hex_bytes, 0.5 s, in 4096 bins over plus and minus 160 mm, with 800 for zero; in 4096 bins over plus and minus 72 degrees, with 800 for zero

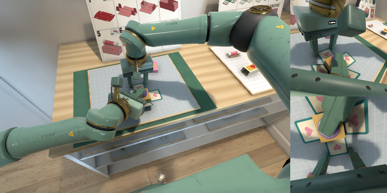R -30 444 383, 0 100 1, -96 0 -27, 52. L -14 405 311, 45 40 80, 87 0 -49, 0. Base. Camera 464, 0 82 58, 100 0 0

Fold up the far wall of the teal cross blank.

8198027748057FB7F995A800800800800800800FFF800800800
